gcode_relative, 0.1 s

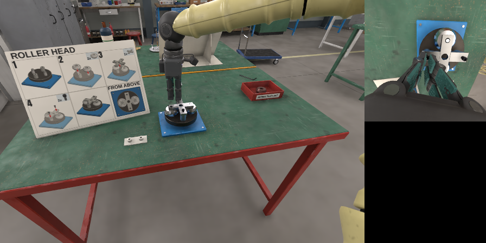R 708 -64 925, 0 0 -100, -98 19 0, 8. Camera 134 -12 1264, 76 -11 -64, -14 -99 0

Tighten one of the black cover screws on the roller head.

G91 G1 X2.5 Y-1.7 Z0.0 A-0.2 B0.1 C-11.9 S0.0
